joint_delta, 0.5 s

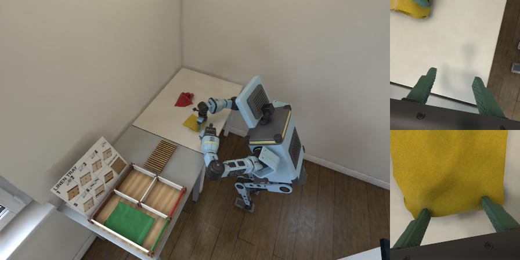R joints 117 4 -72 60 74 -101 53, 620 -16 822, 0 0 -100, 1 -100 0, 86. L joints 147 50 -106 119 -84 65 -23, 505 165 880, 24 -26 -94, -97 0 -24, 60. Torso joints 282. Base. Camera 174 1105 2191, 26 -59 -77, -89 -45 4

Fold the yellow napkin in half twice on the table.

R506498504495502495497500
